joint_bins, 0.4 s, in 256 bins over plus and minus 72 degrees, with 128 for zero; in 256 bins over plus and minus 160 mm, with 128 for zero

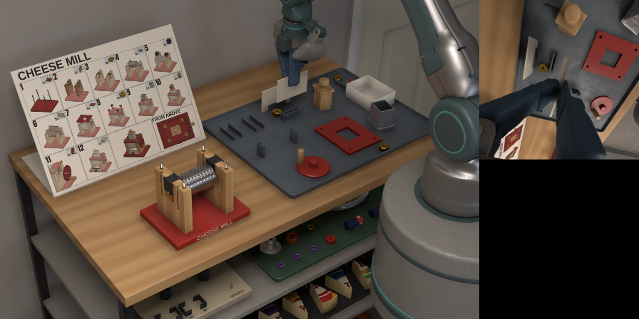R joints 2 39 96 0 44 -95, 615 -25 135, 1 0 -100, -100 -4 -1, 3. Torso joints 269. Base. Camera -759 1073 1165, 67 -46 -59, -56 -83 1

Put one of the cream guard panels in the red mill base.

118 116 143 128 125 138 0 128 128 128 128
